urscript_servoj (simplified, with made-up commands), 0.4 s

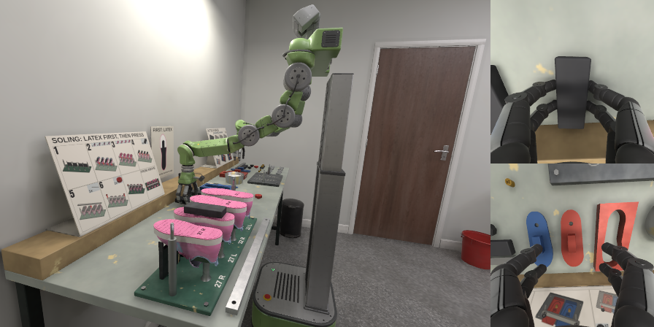R joints 32 11 42 45 42 -122 -79, 505 -458 929, 0 0 -100, 2 100 0, 90, tips 19 -53 147, 18 53 147, -18 53 147, -18 -52 147. L joints 8 16 30 34 29 -96 -74, 564 266 815, 0 0 -100, 9 100 0, 41, tips 18 28 146, 18 -29 146, -18 -29 146, -18 28 146. Torso joints 824. Base. Camera 38 1243 1219, 23 -95 -18, -97 -25 5
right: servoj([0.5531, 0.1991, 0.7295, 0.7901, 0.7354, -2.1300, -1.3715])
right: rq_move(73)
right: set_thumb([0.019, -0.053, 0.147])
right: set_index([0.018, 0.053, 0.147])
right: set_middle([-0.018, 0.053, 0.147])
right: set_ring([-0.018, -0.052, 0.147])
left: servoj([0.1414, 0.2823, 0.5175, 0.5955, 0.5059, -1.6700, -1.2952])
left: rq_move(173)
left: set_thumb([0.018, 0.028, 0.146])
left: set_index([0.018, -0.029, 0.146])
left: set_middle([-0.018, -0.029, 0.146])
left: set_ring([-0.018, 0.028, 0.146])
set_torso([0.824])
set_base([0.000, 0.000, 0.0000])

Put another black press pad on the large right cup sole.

right: servoj([0.5537, 0.1977, 0.7303, 0.7912, 0.7358, -2.1304, -1.3718])
left: servoj([0.1409, 0.2401, 0.5823, 0.6230, 0.5345, -1.7354, -1.2662])
left: rq_move(203)
left: set_thumb([0.018, 0.013, 0.142])
left: set_index([0.018, -0.009, 0.141])
left: set_middle([-0.018, -0.008, 0.141])
left: set_ring([-0.018, 0.008, 0.141])
